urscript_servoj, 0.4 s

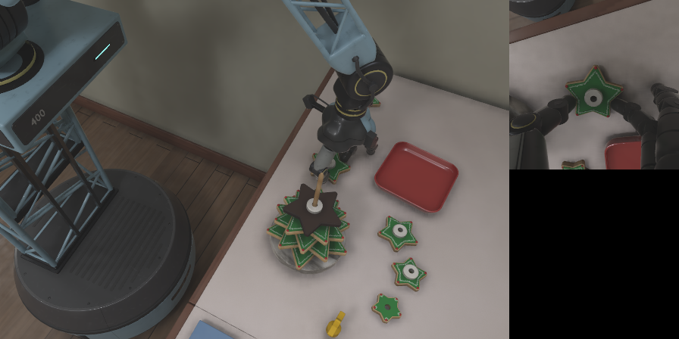R joints -2 47 19 102 -25 35 -32, 702 185 23, 0 0 -100, 38 93 0, 55, tips 0 -41 176, 30 96 176, 0 37 178, -30 96 176. Torso joints 505. Camera 746 -380 759, -23 54 -81, 92 39 0
servoj([-0.0323, 0.8191, 0.3334, 1.7873, -0.4328, 0.6094, -0.5583])
rq_move(163)
set_thumb([0.000, -0.041, 0.176])
set_index([0.030, 0.096, 0.176])
set_middle([0.000, 0.037, 0.178])
set_ring([-0.030, 0.096, 0.176])
set_torso([0.505])

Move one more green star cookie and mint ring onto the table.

servoj([-0.0333, 0.8209, 0.3324, 1.7862, -0.4334, 0.6096, -0.5577])
rq_move(135)
set_thumb([0.000, -0.048, 0.176])
set_index([0.030, 0.115, 0.165])
set_middle([0.000, 0.047, 0.179])
set_ring([-0.030, 0.114, 0.165])
